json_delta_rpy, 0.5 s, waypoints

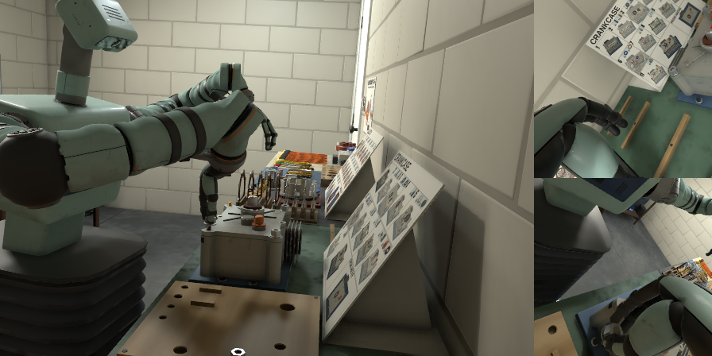R 430 -110 1017, 0 -1 -100, -54 84 0, 11, tips 13 26 104, 18 50 105, 3 50 106. L 365 361 1093, 0 0 -100, -98 19 0, 66, tips 13 0 105, 20 -79 106, 5 -78 105. Camera 741 -872 1241, -26 95 -18, 96 28 6

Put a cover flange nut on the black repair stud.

{"right": {"position": {"x": -32.7, "y": 75.4, "z": -7.8}, "rotation": {"roll": 0.6, "pitch": 0.1, "yaw": 26.8}, "grip": 0.00, "thumb": {"thumb_x": 0.1, "thumb_y": 5.7, "thumb_z": -1.0}, "index": {"index_x": -0.2, "index_y": -2.4, "index_z": -0.7}, "middle": {"middle_x": 0.3, "middle_y": -3.8, "middle_z": -1.6}}, "left": {"position": {"x": -0.2, "y": 0.9, "z": -0.3}, "rotation": {"roll": -0.1, "pitch": 0.0, "yaw": 0.0}, "thumb": {"thumb_x": 0.3, "thumb_y": 0.4, "thumb_z": 0.1}, "index": {"index_x": 0.0, "index_y": -0.1, "index_z": 0.0}, "middle": {"middle_x": 0.8, "middle_y": -0.1, "middle_z": 0.1}}}
